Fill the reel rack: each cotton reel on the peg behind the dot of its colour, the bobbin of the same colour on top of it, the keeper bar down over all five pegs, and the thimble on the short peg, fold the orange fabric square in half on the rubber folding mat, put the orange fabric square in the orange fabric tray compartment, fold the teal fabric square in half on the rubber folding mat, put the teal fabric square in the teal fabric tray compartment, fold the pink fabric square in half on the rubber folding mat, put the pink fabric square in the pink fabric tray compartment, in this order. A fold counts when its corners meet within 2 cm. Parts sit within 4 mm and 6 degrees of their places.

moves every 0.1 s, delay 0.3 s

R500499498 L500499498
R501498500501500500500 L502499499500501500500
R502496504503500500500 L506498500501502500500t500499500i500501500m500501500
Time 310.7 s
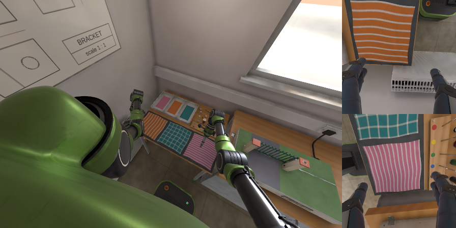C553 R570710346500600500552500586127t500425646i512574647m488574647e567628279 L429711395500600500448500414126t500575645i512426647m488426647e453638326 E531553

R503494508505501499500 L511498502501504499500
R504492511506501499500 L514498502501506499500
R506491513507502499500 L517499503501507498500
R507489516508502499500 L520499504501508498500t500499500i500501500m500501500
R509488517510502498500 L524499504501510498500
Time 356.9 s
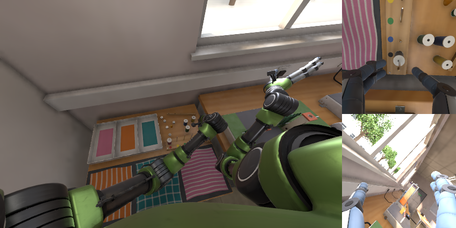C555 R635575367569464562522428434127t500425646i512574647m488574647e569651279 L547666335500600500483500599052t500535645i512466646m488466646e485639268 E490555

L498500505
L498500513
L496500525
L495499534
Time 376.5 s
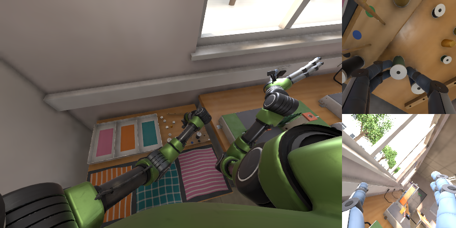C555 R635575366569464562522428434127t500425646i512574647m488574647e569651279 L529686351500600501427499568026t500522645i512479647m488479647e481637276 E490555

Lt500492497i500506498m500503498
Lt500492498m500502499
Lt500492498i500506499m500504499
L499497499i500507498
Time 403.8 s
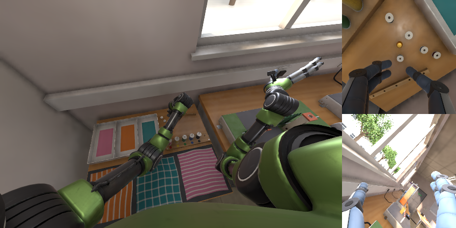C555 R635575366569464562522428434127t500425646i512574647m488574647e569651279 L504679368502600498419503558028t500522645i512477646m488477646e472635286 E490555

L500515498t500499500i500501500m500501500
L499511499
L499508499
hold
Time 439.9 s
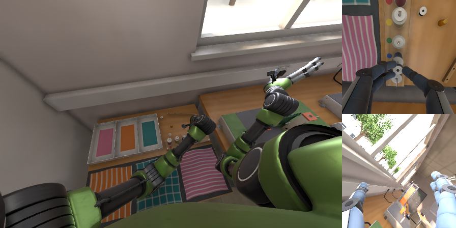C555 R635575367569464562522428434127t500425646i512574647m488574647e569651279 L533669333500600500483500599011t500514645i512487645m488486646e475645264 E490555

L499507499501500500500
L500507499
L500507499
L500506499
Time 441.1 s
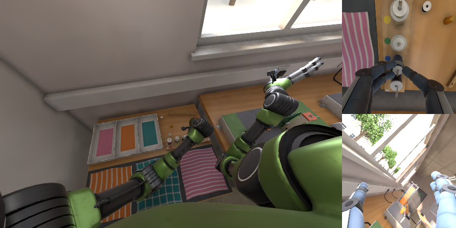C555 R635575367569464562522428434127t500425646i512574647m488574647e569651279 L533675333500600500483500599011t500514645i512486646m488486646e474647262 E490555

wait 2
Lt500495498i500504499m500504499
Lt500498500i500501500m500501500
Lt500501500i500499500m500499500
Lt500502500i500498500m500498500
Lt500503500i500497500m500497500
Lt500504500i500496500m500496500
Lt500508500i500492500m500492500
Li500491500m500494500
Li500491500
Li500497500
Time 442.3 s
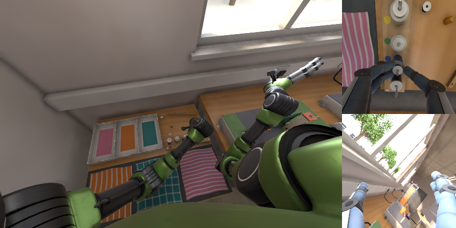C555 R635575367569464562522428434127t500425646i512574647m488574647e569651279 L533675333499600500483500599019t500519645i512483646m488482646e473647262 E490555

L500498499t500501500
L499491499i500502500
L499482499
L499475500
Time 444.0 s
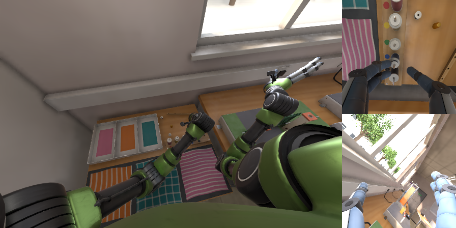C555 R635575367569464562522428434127t500425646i512574647m488574647e569651279 L529666336499600500483500599031t500525645i512476646m488477646e474645266 E490555

L463507530500497500500t500501500i500499500m500499500
L463510530500497500500t500501501i500500501m500501500
L463512529500497500500t500501500i500499500m500500501
L463513529500497500500t500497500i500502500m500503500
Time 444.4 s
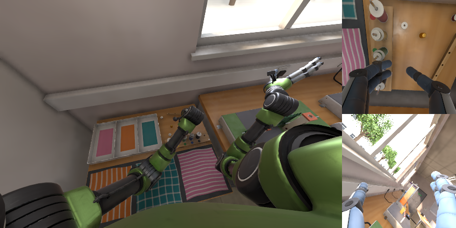C555 R635575367569464562522428434127t500425646i512574647m488574647e569651279 L518667346500600500481500598029t500523645i512477646m488477646e469646269 E490555

L464512529501497500500t500499500i500501500m500501500
L463512529501497500500t500497499i500503499m500503499
L463512529501497500500t500500501i500499500m500500499
L463512529500497500500t500501500i500501500m500499500
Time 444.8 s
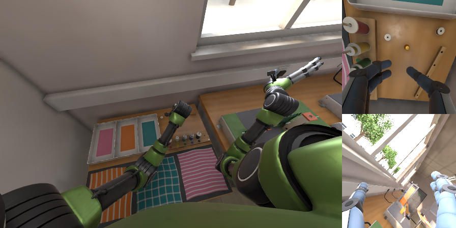C555 R635575366569464562522428434127t500425646i512574647m488574647e569651279 L505672357500600499477501597028t500523645i512477646m488478647e465645273 E490555

L464512529500497500500i500500501
L464515527
L465519525
L472523520t500499500
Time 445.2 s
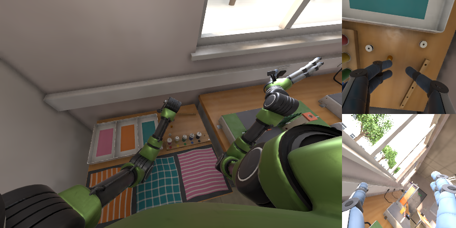C555 R635575366569464562522428434127t500425646i512574647m488574647e569651279 L492676368500600499474501597027t500522645i512478646m488479646e461644277 E490555

L480526514
L489524508
L494519504
L497511501
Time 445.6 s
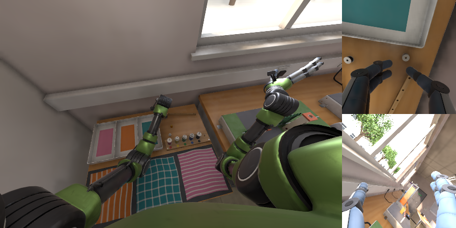C555 R635575366569464562522428434127t500425646i512574647m488574647e569651279 L481683377500600499473501596027t500523645i512478647m488478646e457643281 E490555

hold
hold
hold
L500499499
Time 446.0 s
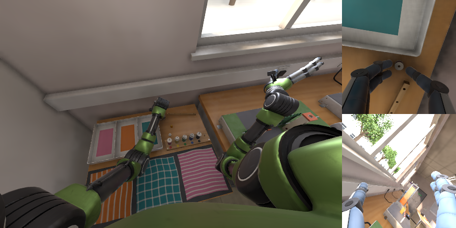C555 R636575366569464562522428434127t500425646i512574647m488574647e569651279 L479690379500600499473501596026t500522645i512478647m488478646e456643281 E490555

L501500500
L501502501
L501504501
L500505500
L499505499
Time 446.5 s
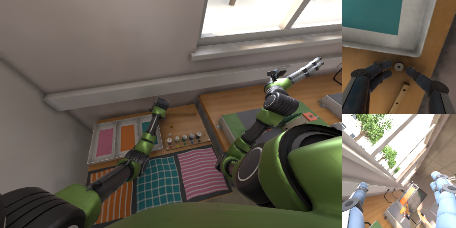C555 R636575366569464562522428434127t500425646i512574647m488574647e569651279 L479690379500600499473501596026t500522645i512478647m488478646e457643281 E490555

L499504499
L499504499
hold
L500502499
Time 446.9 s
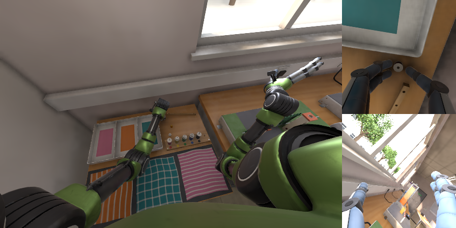C555 R636575366569464562522428434127t500425646i512574647m488574647e569651279 L479692379500600499473501596026t500522645i512478647m488478646e457643281 E490555

hold
L500502499
hold
L499499499
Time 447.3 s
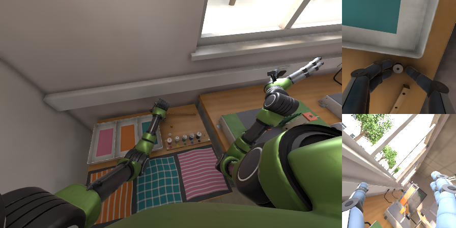C555 R636575366569464562522428434127t500425646i512574647m488574647e569651279 L479693379500600499473501596026t500522645i512478647m488478646e457643281 E490555

hold
hold
hold
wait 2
Li500502499m500501500
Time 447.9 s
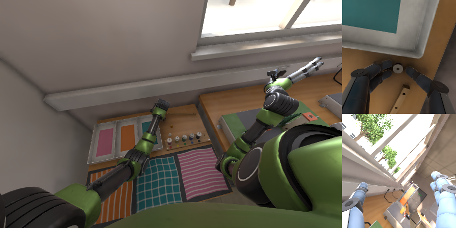C555 R636575367569464562522428434127t500425646i512574647m488574647e569651279 L479693380500600499473501596026t500522645i512478647m488478646e457643281 E490555

Lt500499500
L499500499t500496499i500504499m500503499
Lt500499500i500501500m500501500
Lt500497499i500503499m500503499
Lt500499501i500501501m500502501
Lt500498500i500501500m500501500
Lt500495498i500504499m500504499
Lt500493498i500506499m500505499
Lt500493498i500506499m500506499
Lt500496499m500503499
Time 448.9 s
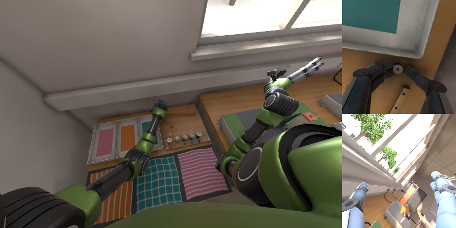C555 R636575366569464562522428434127t500425646i512574647m488574647e569651279 L479694380500600499473501596017t500517644i512483646m488482646e457643281 E490555

L500500499t500496499i500506498m500503499
hold
Lt500495499i500506498
hold
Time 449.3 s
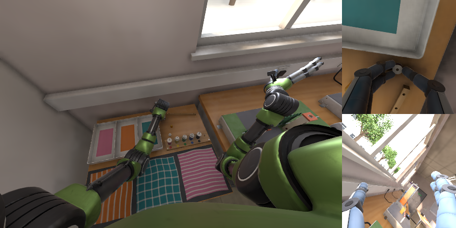C555 R636575366569464562522428434127t500425646i512574647m488574647e569651279 L479694379500600499473501596012t500514644i512484646m488486645e457643281 E490555

hold
Li500506498m500503499
hold
hold
L499494498
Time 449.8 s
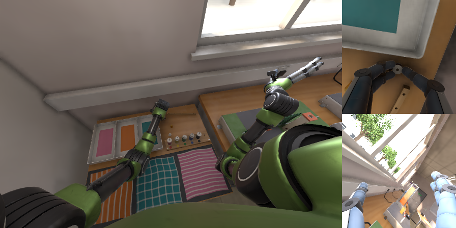C555 R636575366569464562522428434127t500425646i512574647m488574647e569651279 L479694380500600499473501596011t500514644i512485646m488486645e457643281 E490555

L499488498
L500480497
L501473494
L503467487
L505465479500501500500
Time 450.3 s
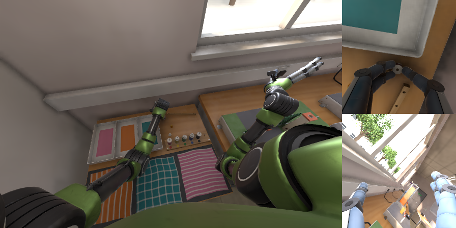C555 R636575366569464562522428434127t500425646i512574647m488574647e569651279 L479690379500600499473501596011t500514644i512485646m488486645e457643281 E490555

L508469471
L510474466500502500500t500493497i500507498m500504499
L511478462500502500500
L511480461500503500500
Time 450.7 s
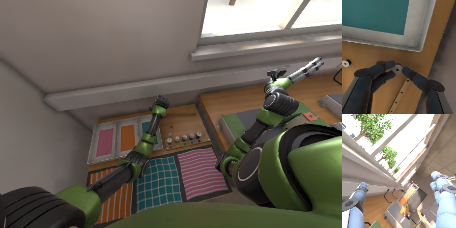C555 R637575367569464563523428435127t500425646i512574647m488574647e572651278 L482680373500600500472500596011t500514644i512485646m488486645e460643277 E490555

L512481460500503500500
L512482460500503500500
L512482460499503500500
L511483460499503500500
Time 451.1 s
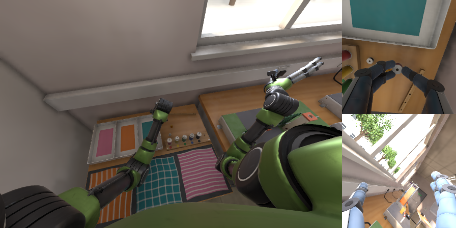C555 R636575366569464562522428434127t500425646i512574647m488574647e569651279 L486672360500600501476499597011t500513644i512485646m488486645e457649269 E490555

L511486459499503500500
L511489457500503500500
L511492457
L510495457500502500500
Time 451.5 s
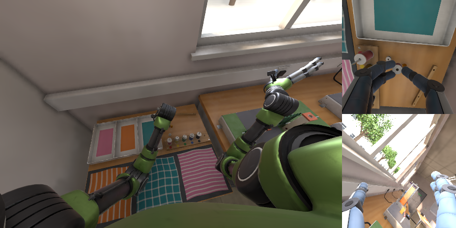C555 R636575367569464562522428434127t500425646i512574647m488574647e569651279 L489666347500600500480499598011t500513644i512485646m488486645e457651264 E490555

L509498460
L508501466
L505505476t500496499m500503499
L503508486t500497500i500506498m500502500
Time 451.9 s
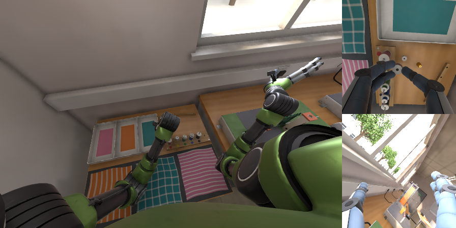C555 R636575367569464562522428434127t500425646i512574647m488574647e569651279 L494664332500600501482499598011t500513644i512485646m488486645e455653255 E490555

L501507493
Lt500496499
Lt500495498i500506498m500503499
hold
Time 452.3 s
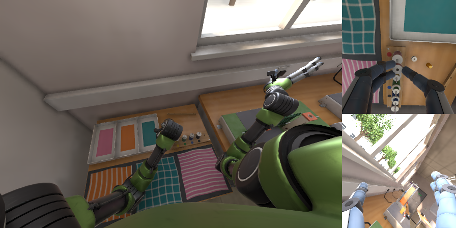C555 R636575367569464562522428434127t500425646i512574647m488574647e569651279 L496666325500600501483499598012t500514645i512485646m488486646e452655249 E490555

hold
hold
L499501500
L499502500
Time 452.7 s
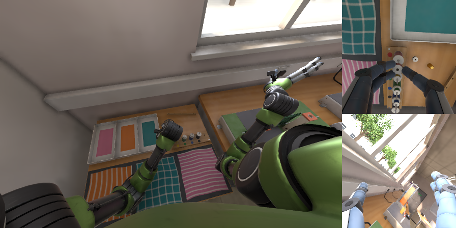C555 R636575367569464562522428434127t500425646i512574647m488574647e569651279 L496666324500600500483499598011t500514644i512485646m488486646e452655249 E490555

L499504500
L499505500
L500506499
L500507499
L500507499
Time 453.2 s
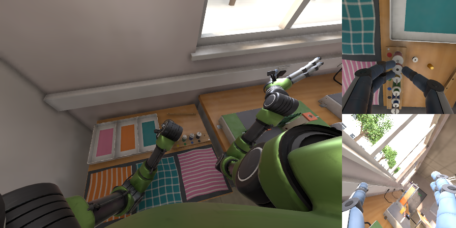C555 R636575367569464562522428434127t500425646i512574647m488574647e569651279 L496667325500600500483499598011t500514644i512485646m488486646e452655249 E490555

L499506499
L499506499
L499507499
L499507499
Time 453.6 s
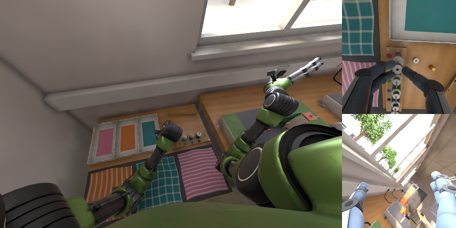C555 R636575367569464562522428434127t500425646i512574647m488574647e569651279 L496670325500600500483500598011t500514644i512485646m488486646e451655248 E490555

L499507499
L500506499
L500506499
L500506499
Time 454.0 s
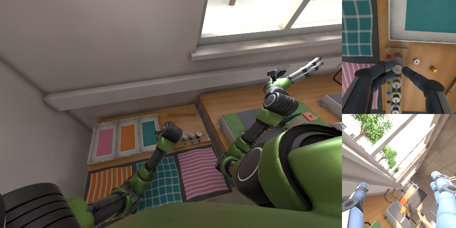C555 R636575367569464562522428434127t500425646i512574647m488574647e569651279 L496673325500600500483500598011t500514644i512485646m488486646e451655247 E490555

L499506499
L499506499
hold
L499499499t500494498i500507498m500503499
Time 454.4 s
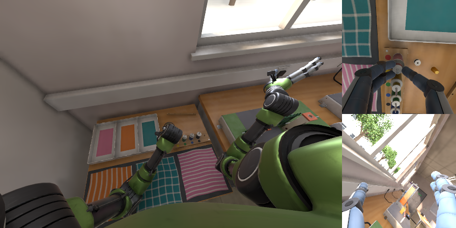C555 R636575367569464562522428434127t500425646i512574647m488574647e569651279 L496675325500600500483500598011t500514644i512485646m488486646e450656246 E490555

hold
hold
hold
hold
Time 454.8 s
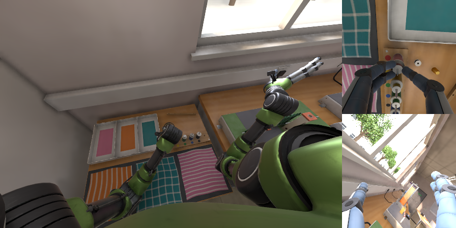C555 R636575367569464562522428434127t500425646i512574647m488574647e569651279 L496676325500600500483500598011t500514644i512485646m488487646e450656246 E490555

hold
Lt500495498i500505498
Lt500498500i500502500m500501500
Lt500501500i500499500m500499500
